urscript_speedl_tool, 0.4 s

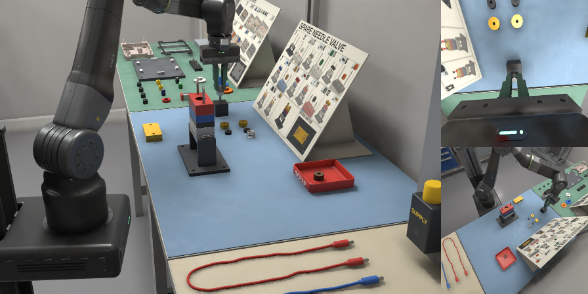R -8 506 1567, -1 100 0, -97 -1 -24, 11. Base. Camera 598, -1 41 91, 100 1 0

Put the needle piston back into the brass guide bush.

speedl(in_tool([-0.001, -0.001, -0.016, 0.00, 0.00, 0.00]), a=5)
rq_move(239)
set_base([0.000, 0.000, 0.000])
